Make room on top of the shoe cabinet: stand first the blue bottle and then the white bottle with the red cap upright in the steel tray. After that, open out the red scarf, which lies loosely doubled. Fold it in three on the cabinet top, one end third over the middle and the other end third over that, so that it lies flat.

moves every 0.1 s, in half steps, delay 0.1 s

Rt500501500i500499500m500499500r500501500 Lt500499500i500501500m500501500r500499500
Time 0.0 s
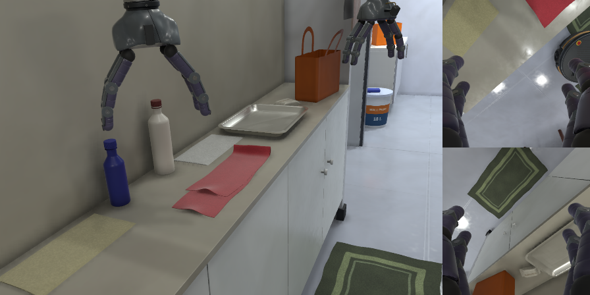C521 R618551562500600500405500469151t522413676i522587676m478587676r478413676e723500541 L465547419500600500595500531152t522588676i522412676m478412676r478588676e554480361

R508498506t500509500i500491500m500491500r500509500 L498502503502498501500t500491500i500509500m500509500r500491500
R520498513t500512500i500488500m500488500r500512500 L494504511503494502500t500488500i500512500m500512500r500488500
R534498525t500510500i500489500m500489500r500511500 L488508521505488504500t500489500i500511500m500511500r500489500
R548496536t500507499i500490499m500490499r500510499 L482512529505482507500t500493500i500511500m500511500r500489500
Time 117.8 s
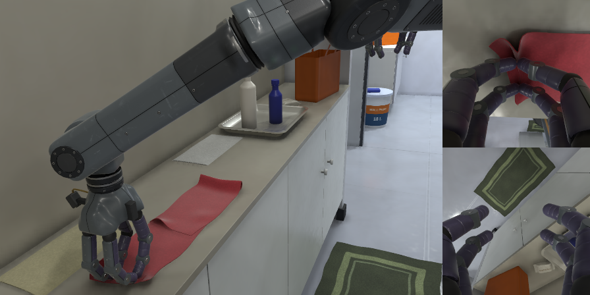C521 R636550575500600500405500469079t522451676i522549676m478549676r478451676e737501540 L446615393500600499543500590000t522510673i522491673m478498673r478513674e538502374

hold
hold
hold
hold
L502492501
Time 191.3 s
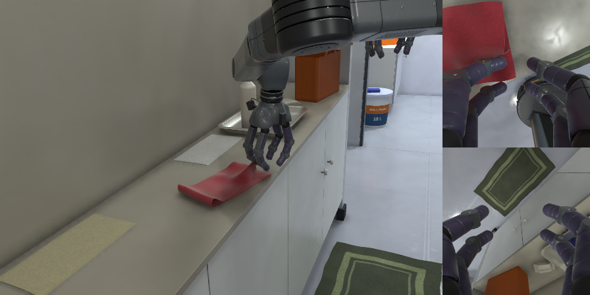C521 R636550575500600500405500469079t522451676i522549676m478549676r478451676e737501540 L524608498494599509582500557029t522524676i522476676m478476676r478524676e530508392

L494496508
L495496509
L495496509
hold
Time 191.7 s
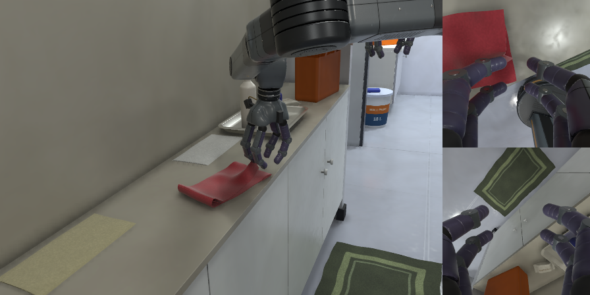C521 R636550575500600500405500469079t522451676i522549676m478549676r478451676e737501540 L523607500494599509582500557029t522524676i522476676m478476676r478524676e529509394

hold
hold
hold
L500496500
L499492502
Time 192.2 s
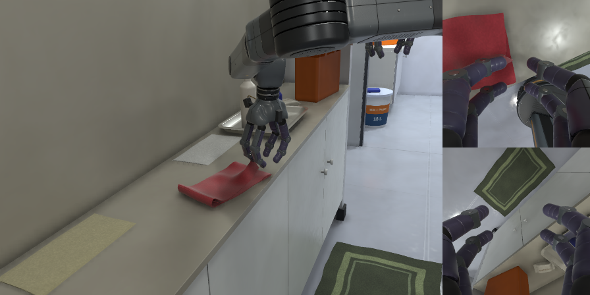C521 R636550575500600500405500469079t522451676i522549676m478549676r478451676e737501540 L523607501494599509582500557029t522524676i522476676m478476676r478524676e529509394

L499492504
L499492502
L500492500
L500490500
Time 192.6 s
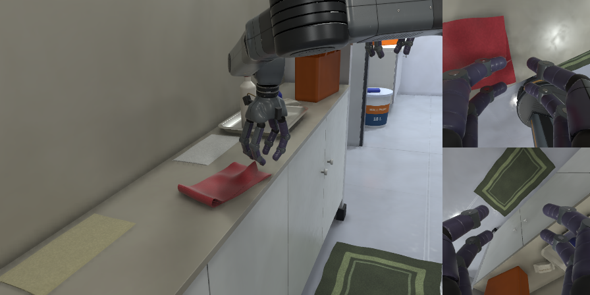C521 R636550575500600500405500469079t522451676i522549676m478549676r478451676e737501540 L522605501494599509582500557029t522524676i522476676m478476676r478524676e529509394

L500488500
L500486500
L500482500
L503476500
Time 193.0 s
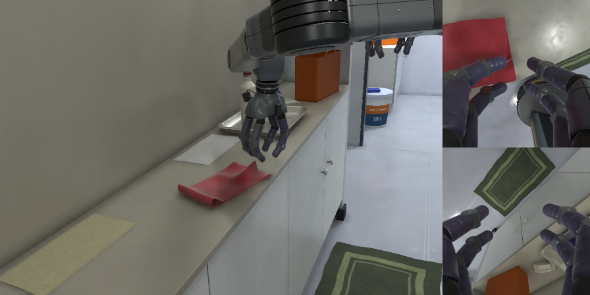C521 R636550575500600500405500469079t522451676i522549676m478549676r478451676e737501540 L522603501494599509582500557029t522524676i522476676m478476676r478524676e530508394

L503472500
L501476498
L500486500
hold
